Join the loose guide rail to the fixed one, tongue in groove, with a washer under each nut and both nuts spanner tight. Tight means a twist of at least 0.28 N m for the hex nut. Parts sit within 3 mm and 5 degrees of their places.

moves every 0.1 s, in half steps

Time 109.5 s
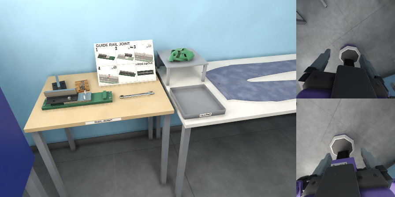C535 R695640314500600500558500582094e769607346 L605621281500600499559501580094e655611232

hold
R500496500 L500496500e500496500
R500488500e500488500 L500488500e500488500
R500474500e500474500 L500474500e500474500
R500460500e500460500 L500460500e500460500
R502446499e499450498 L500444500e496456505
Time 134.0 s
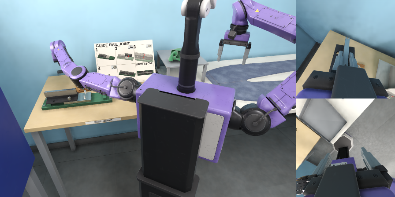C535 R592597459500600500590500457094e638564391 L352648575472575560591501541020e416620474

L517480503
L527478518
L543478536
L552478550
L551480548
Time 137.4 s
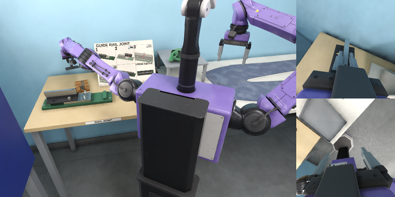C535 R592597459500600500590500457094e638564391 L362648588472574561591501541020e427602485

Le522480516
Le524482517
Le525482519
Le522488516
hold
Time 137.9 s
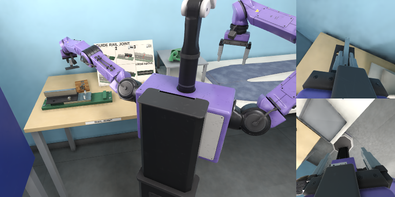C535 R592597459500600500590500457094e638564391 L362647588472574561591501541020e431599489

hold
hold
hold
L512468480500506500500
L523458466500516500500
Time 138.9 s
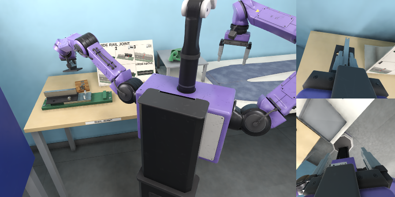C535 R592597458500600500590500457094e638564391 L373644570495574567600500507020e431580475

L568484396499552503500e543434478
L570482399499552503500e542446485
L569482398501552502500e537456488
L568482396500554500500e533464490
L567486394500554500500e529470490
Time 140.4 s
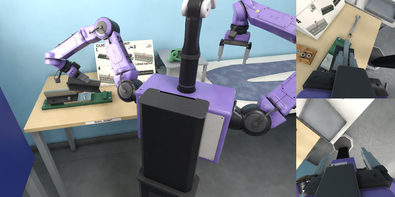C535 R592597458500600500590500457094e638564391 L413644507560574530544501410020e455565480

L553496388500552500500
L548512395500548500500e524506521
L537540423498536501500e512524537
L524566454498522501500
L511574478
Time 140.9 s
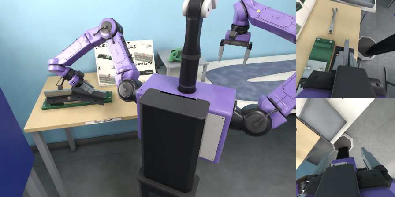C535 R593597458500600500590500457094e638564391 L421651491566574513518502402020e458567484

L504568487
L496550488
L492534488
L484522490e477526512
L476516492e475526508
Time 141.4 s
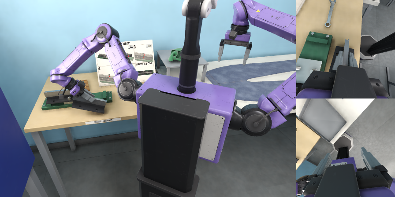C535 R593597458500600500590500457094e638564391 L420665490566574512516501401020e452574488

L470514490e471526506
L470516489e469524500
L474516489e470520499
L479516490e478520500
L483514493e480518501
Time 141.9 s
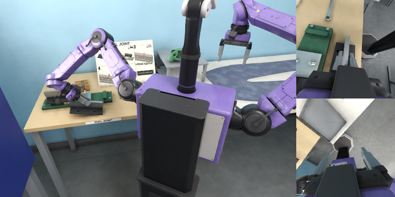C535 R592597458500600500590500457094e638564391 L414671488567573512517502401021e445579489

L484516495e483518502
L489514496e486516503
L492512497e490512503
L496506497e495508503
L498500496e498504501
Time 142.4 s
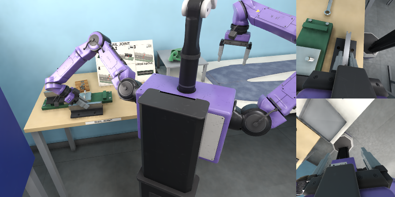C535 R592597458500600500590500457094e638564391 L411676488567573512516501401021e442583489

hold
hold
hold
L504498498499502503518
hold
hold
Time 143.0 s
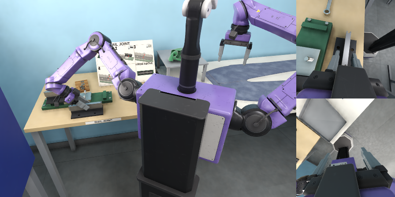C535 R593597458500600500590500457094e638564391 L411676488566574512516501401039e442583489

hold
hold
L498500501498500505500
L498500501498500514500
L499500498496498527500
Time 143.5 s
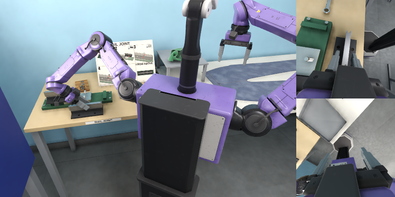C535 R593597458500600500590500457094e638564391 L411676488564576511516501401038e444583490

L498500496494498537500
L496500497493498544500
L495502498491500545500
L493502499492500547500
L492502497491500545500
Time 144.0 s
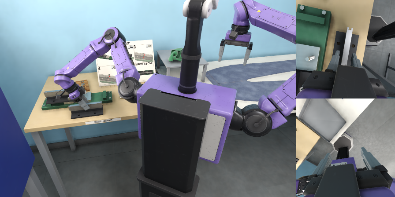C535 R593597458500600500590500457094e637564391 L411676487541591508517501401038e460581497

L492500497492500547500e593512529
L494500496493500544500
L494498496493500544500
L495498498493500539500
L496498497496500527500
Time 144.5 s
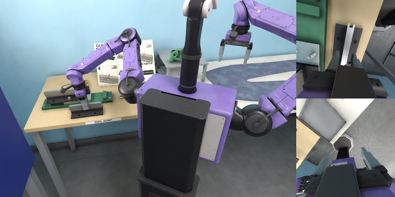C535 R593597458500600500590500457094e638564391 L409676487506600502516501401038e480583502

hold
hold
hold
hold
hold
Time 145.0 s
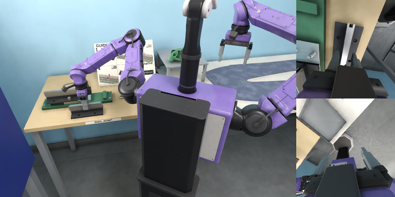C535 R593597458500600500590500457094e638564391 L408676487500600501516501401038e483584503

hold
L498500501
L497504504e500508504
L496506506
L498506505
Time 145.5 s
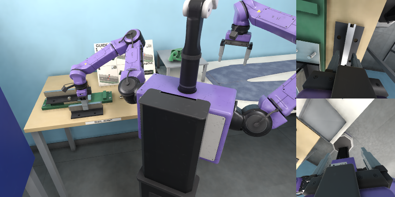C535 R593597458500600500590500457094e638564391 L408676487500600501516501401038e483585503

L499504503
hold
hold
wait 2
L501502497
hold
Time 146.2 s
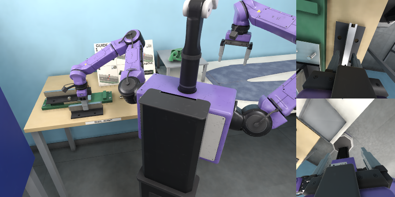C535 R593597458500600500590500457094e638564391 L408677487500600501516501401038e483586503

hold
L500500500
L500500500500500500462
hold
L500500500
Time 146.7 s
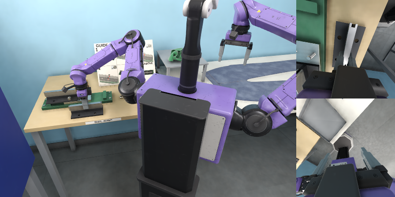C535 R593597458500600500590500457094e638564391 L408677487500600501516501401016e482586504

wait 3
L500492500
L500482500
L501466502
L501450502
L503434501
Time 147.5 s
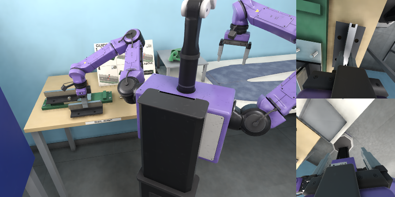C535 R592596458500600500590500457094e637564391 L408674488501600501516500401016e483584503

L504418498e523482488
L504424498e523484488
L502436499e518490491
Le509490491
L502474499
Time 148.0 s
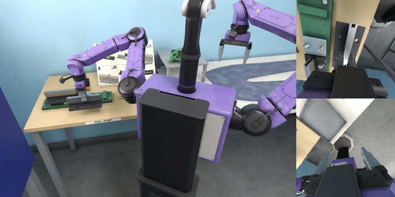C535 R592597458500600500590500457094e638564391 L408664488501600501516501401016e487581501

hold
hold
L503484496
hold
hold
L504484495
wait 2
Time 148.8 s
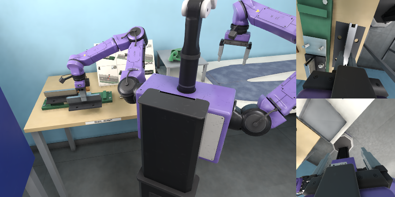C535 R592597458500600500590500457094e638564391 L408664488500600501516501401016e487581500

L504484495
hold
hold
L504462507
L506436517
L508408534
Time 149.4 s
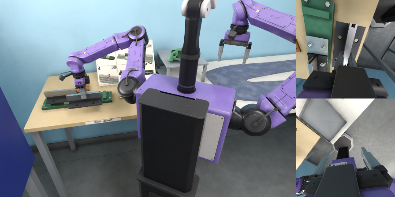C535 R592597458500600500590500457094e638564391 L408659490501600501517500401016e488580499

L514396549e536476477
L518404571500502504500e537484481
L523420594
L523448612
L521474617e510508502
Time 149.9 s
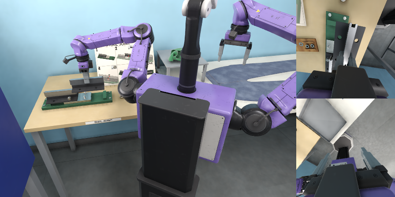C535 R593597458500600500590500457094e638564391 L412645508499600500516500401016e495576496

L519516598e502524517
L515552573501502502500e499538525
L509570540e495536525
L504564516e493532522
L502536499e493516513
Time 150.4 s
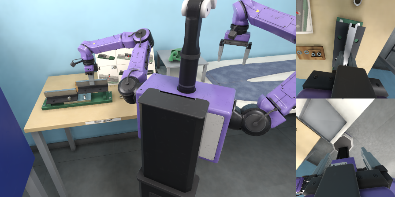C535 R592597459500600500590500457094e638564391 L413658521499600500515500401016e495583501

L504510494e496506505
Le497498499
hold
hold
hold
hold
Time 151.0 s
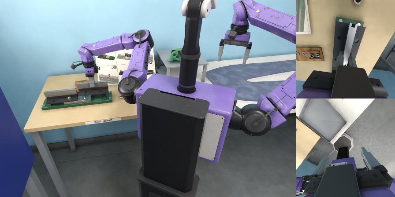C535 R592597458500600500590500457094e638564391 L413660521499600500515500401016e494585501

L504482495
hold
L504480495
hold
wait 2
L500488496
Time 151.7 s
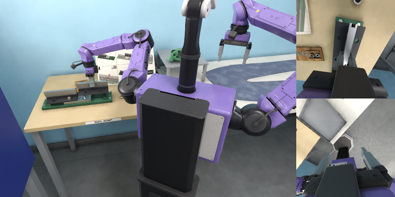C535 R592597458500600500590500457094e638564391 L413660520499600500515500401016e495585501

L496492497502498499500
L494492496
L494490496
L495486496
L496482497
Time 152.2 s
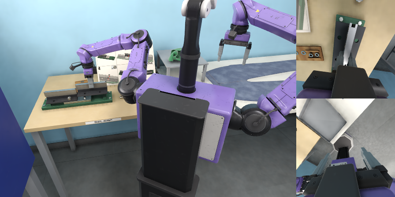C535 R592597458500600500590500457094e638564391 L412661520500600500516500401016e492585502

hold
L500482500
hold
L500484500
L500484496
